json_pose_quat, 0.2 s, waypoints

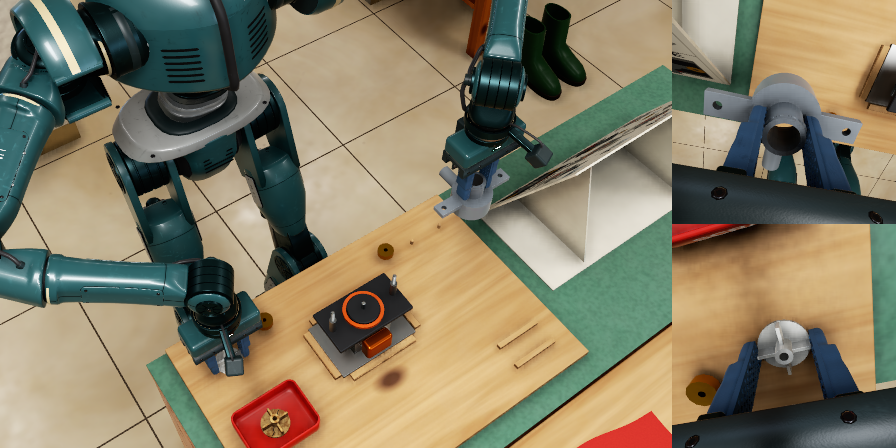R 438 -203 27, 0 0 -100, -2 -100 0, 42. L 485 220 200, 0 0 -100, -1 -100 0, 31. Base. Camera 959 -367 1103, -48 34 -81, 57 82 0
{"right": {"position": [0.438, -0.203, 0.027], "rotation": [0.001, -1.000, 0.008, -0.002], "gripper": 0.042}, "left": {"position": [0.485, 0.220, 0.200], "rotation": [0.002, -1.000, 0.003, 0.000], "gripper": 0.031}, "base": [0.000, 0.000, 0.000]}

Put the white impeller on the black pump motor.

{"right": {"position": [0.438, -0.200, 0.092], "rotation": [0.000, -1.000, 0.002, 0.002], "gripper": 0.032}, "left": {"rotation": [-0.001, -1.000, 0.002, -0.002], "gripper": 0.022}}
